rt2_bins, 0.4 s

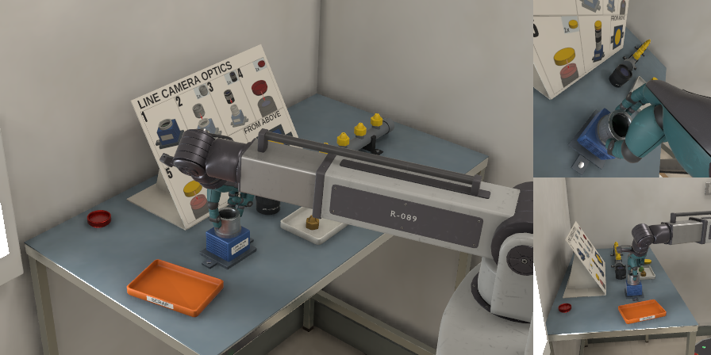R 647 -13 92, 1 0 -100, -12 -99 0, 43, tips 15 15 122, 25 72 123, 7 73 124, -8 29 64, -17 31 57. Camera -175 1270 1079, 43 -75 -51, -87 -50 1

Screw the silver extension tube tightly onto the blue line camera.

0 128 128 128 128 128 93 183 125 128 129 128 128 128 128 128 128 128 128 128 128 128 128
